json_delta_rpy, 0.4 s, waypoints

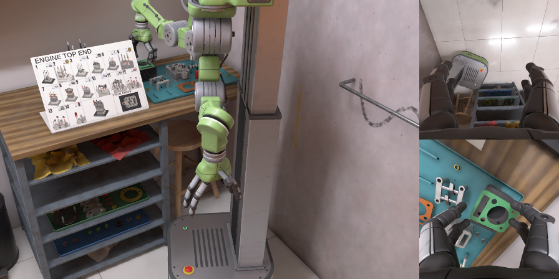R 317 -592 914, 3 3 -100, 84 -55 1, 78, tips 18 -48 146, 18 46 146, -18 46 146, -18 -46 146. L 96 468 924, 0 0 -100, 93 37 0, 126, tips 18 74 147, 18 -74 147, -18 -74 147, -18 74 147. Base. Camera 225 1472 1782, -10 -84 -54, -99 10 2

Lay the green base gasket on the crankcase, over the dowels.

{"right": {"position": {"x": -14.5, "y": 14.5, "z": 0.7}, "rotation": {"roll": -1.4, "pitch": 0.1, "yaw": 31.5}, "grip": 0.56, "thumb": {"thumb_x": 0.0, "thumb_y": 2.6, "thumb_z": 0.0}, "index": {"index_x": 0.0, "index_y": -0.9, "index_z": 0.0}, "middle": {"middle_x": 0.0, "middle_y": -0.6, "middle_z": 0.0}, "ring": {"ring_x": 0.0, "ring_y": 0.9, "ring_z": 0.0}}, "left": {"position": {"x": 0.1, "y": -0.1, "z": 0.0}}}
